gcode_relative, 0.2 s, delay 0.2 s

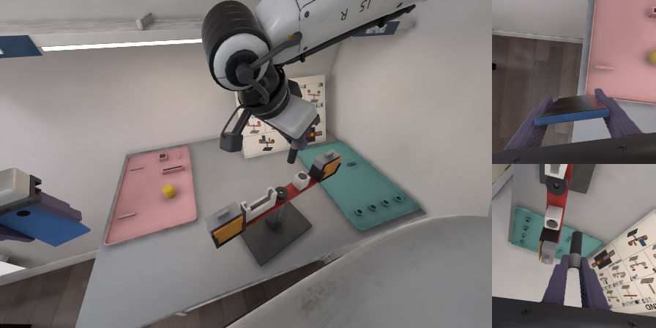R 373 -272 1128, 15 -63 -76, 97 23 1, 18. L 468 285 1012, 24 3 -97, 13 -99 0, 71. Base. Head -25 45. Camera 144 -34 1362, 64 -30 -71, -42 -91 0

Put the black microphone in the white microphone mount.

T1 G91 G1 X-19.7 Y-0.1 Z-4.0 A-0.1 B-0.2 C-3.4 S0.4
T2 G91 G1 X0.0 Y0.0 Z0.0 A0.0 B0.0 C0.0 S61.1
